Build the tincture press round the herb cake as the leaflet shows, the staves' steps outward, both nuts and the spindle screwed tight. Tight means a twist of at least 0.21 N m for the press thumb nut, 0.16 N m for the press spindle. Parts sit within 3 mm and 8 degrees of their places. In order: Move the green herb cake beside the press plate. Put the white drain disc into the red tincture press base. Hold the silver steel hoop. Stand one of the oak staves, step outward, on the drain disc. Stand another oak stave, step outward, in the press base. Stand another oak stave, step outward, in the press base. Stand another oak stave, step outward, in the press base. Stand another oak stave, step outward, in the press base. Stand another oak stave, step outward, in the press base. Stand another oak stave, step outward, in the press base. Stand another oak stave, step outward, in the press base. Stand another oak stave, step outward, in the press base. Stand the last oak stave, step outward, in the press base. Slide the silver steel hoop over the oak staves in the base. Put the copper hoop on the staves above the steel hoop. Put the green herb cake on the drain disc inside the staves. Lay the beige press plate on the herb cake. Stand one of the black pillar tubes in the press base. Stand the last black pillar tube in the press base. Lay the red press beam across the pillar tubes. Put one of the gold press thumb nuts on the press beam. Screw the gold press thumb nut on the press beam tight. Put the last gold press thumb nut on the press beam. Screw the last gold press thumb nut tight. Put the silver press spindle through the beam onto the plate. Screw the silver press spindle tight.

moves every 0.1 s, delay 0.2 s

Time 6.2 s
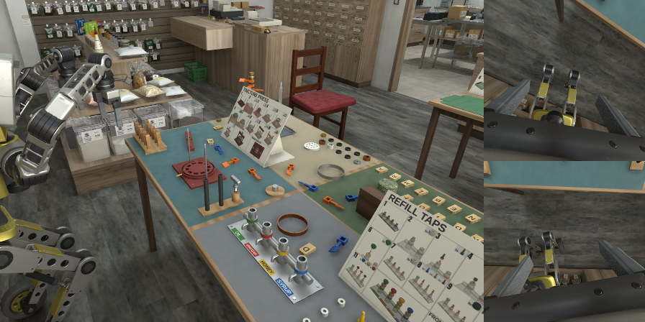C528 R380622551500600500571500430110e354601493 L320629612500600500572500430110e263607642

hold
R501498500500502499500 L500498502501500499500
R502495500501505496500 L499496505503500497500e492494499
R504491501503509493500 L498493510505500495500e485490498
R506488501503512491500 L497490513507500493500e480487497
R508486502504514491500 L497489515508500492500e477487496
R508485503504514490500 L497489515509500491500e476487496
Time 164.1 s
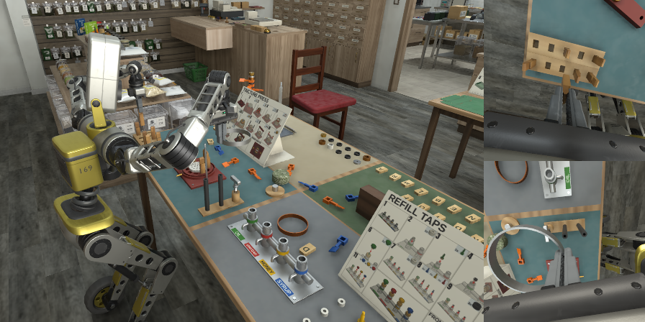C528 R482631527500600500421500439003e456610468 L373655667500600500552500415008e303623663

L542502466499490499500
L542502466499490499500
L541501466500490499500e542476495
L537500463500490499500
L532499459499490499500
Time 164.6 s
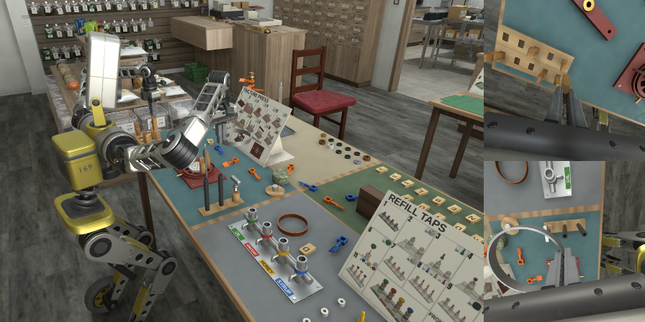C528 R482631527500600500421500439003e456609468 L394655650500600500567500425008e322610665

L528500456499489500500e537480487
L527500455500489500500
L527500455500489499500
L527500455499489499500e537484479
L528500456499490499500
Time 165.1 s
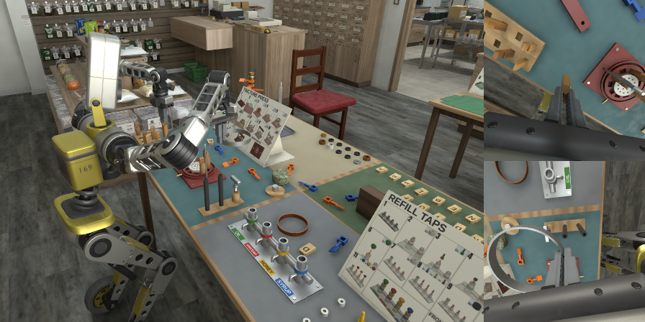C528 R482631527500600500421500439003e456609468 L411655628500600501580501440008e343598659

L530500458500491500500
L535500463500493500500
L540499469500495499500e540497471
L543499474499496499500
L543501478499497499500
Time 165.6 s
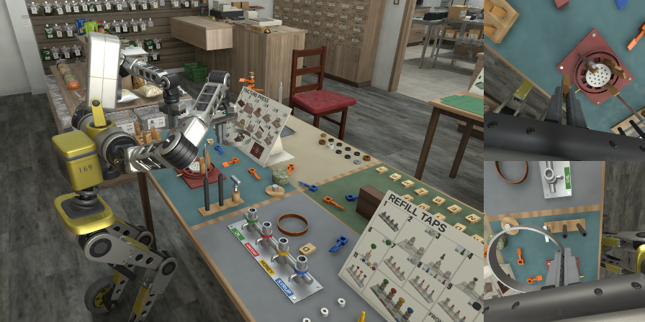C528 R482631527500600500421500439003e456609468 L427655606500600500589501454008e365592646

L542501482500498499500
L540501485501498499500e531509470
L539500486
L538500487500499500500
L531500490
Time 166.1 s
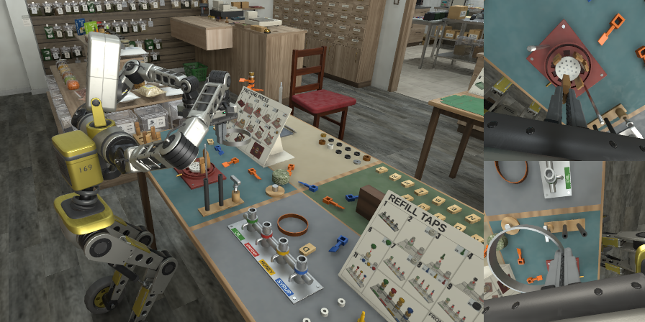C528 R482631527500600500421500439003e456609468 L449655596500600500591500459008e384596630

L522500492500499499500
L511499496
hold
hold
hold
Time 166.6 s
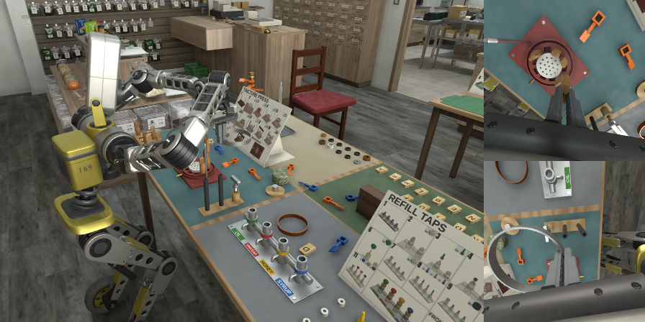C528 R482631527500600500421500439003e456609468 L461655591500600500592500460008e394602619

L500507500
L500515500
L501525499
L501532498
L500535499
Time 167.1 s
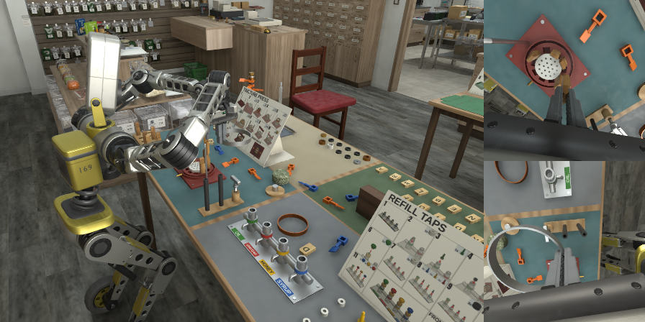C528 R482631527500600500421500439003e456609468 L462659591501600500592500460008e395603619

L500532501e504509503
L500525501
L499519501
L499513501
L500509501
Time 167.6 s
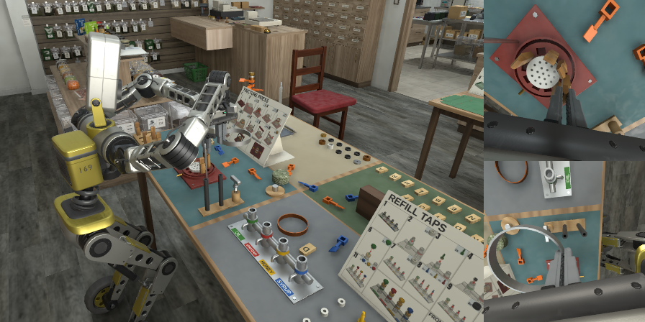C528 R482631527500600500421500439003e456609468 L462675591500600500592500460008e397608621

hold
hold
hold
L499500500
L498501500500500501500
hold
